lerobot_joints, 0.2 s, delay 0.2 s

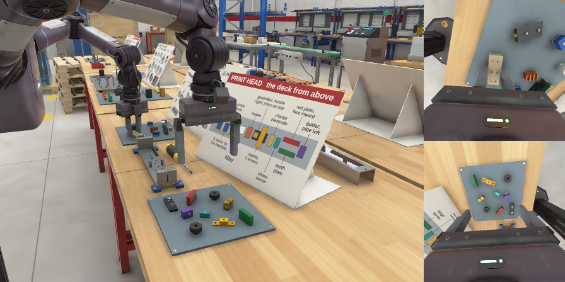R joints 140 55 -142 100 -77 24 35, 474 -364 1057, 0 0 -100, -100 0 0, 110. L joints 112 56 -127 117 -69 3 78, 411 256 923, 0 0 -100, 94 35 0, 27. Torso joints 755. Base. Camera 230 -995 1329, 35 87 -34, 93 -37 0
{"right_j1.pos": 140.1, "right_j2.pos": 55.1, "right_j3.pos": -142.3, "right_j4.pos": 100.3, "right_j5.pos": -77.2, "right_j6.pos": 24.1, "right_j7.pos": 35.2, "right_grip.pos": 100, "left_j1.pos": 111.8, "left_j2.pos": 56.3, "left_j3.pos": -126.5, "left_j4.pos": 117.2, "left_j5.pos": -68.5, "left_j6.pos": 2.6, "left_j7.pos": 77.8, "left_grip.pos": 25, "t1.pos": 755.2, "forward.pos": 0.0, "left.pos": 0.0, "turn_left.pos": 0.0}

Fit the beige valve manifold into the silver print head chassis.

{"right_j1.pos": 140.1, "right_j2.pos": 55.1, "right_j3.pos": -142.4, "right_j4.pos": 100.2, "right_j5.pos": -77.1, "right_j6.pos": 24.1, "right_j7.pos": 35.2, "right_grip.pos": 100, "left_j1.pos": 114.8, "left_j2.pos": 52.6, "left_j3.pos": -121.9, "left_j4.pos": 119.7, "left_j5.pos": -72.6, "left_j6.pos": 7.2, "left_j7.pos": 80.9, "left_grip.pos": 0, "t1.pos": 755.2, "forward.pos": 0.0, "left.pos": 0.0, "turn_left.pos": 0.0}
